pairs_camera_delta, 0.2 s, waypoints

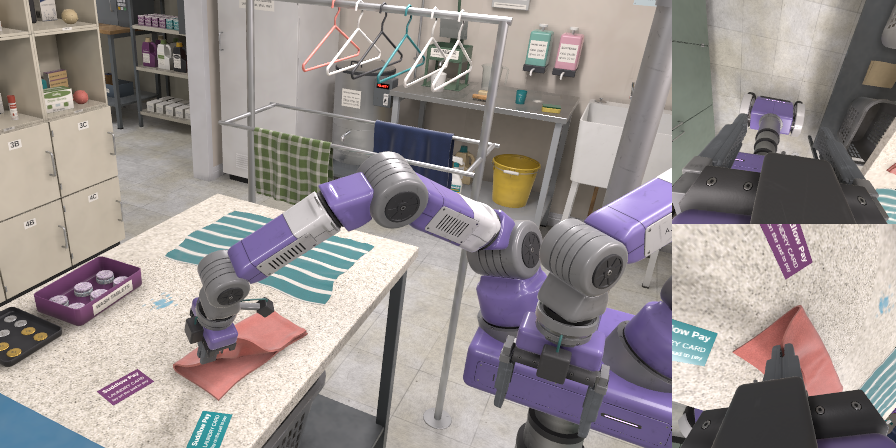R -238 239 1077, -27 68 68, -48 -71 52, 4. L 265 238 754, -5 90 43, -89 -24 39, 94. Camera 756, 5 -90 -43

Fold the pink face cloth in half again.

R: position x=+0 y=+0 z=+0 rotation rx=-0.1 ry=+0.0 rz=-0.1 grip=-4 | L: position x=+0 y=+0 z=+0
